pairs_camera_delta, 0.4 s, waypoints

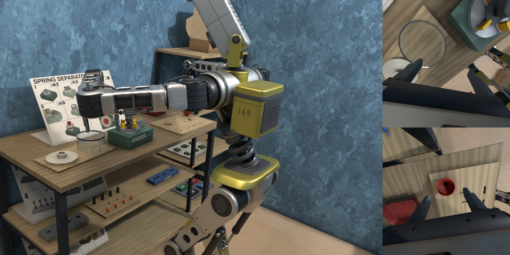R -21 -151 1860, -8 94 33, 83 24 -51, 79. L -355 3 1304, 5 92 40, 100 -5 -1, 110. Base. Camera 573, 8 -94 -33

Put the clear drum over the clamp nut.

R: position x=+0 y=-1 z=+0 | L: position x=-3 y=-11 z=+21 rotation rx=-3.7 ry=+4.2 rz=+8.7 | base forward=+0 left=+0 turn_left=+0.0
